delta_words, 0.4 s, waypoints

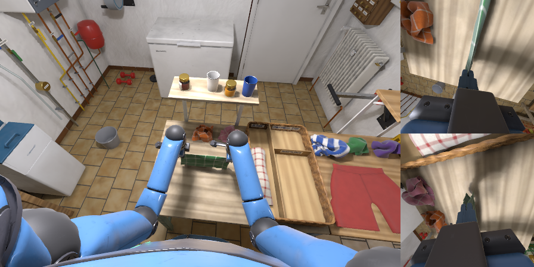R 144 772 406, 2 99 17, -10 17 -98, 2. L -93 773 432, 1 99 17, -10 17 -98, 2. Base. Head 6 54. Camera 918, 0 81 58, 100 0 0

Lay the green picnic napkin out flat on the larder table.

R left 11 down 91 near 92 tipaway 24 tipright 3 open 1 L left 10 down 91 near 93 tipaway 24 tipright 3 open 1 B500500500
